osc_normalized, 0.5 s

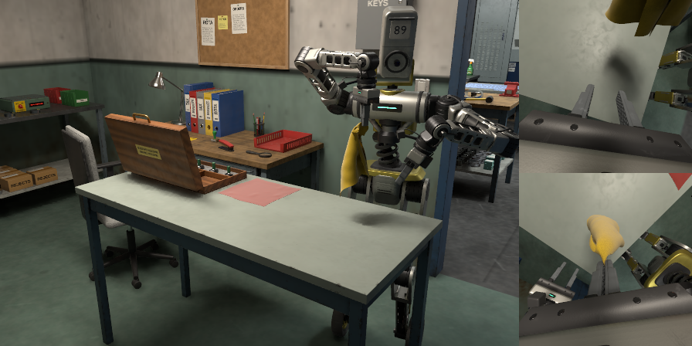R 386 -13 359, 0 1 -100, -73 -68 -1, 2. L 452 142 193, -2 -47 -88, -100 5 0, 40. Base. Camera 1953 413 680, -84 -45 -30, -47 88 -1

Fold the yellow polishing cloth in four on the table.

[-0.007, 0.017, -0.006, -0.001, 0.000, -0.130, 0.98, 0.000, 0.000, 0.000, 0.000, 0.000, 0.000, 0.27, 0.000, 0.000, 0.000]
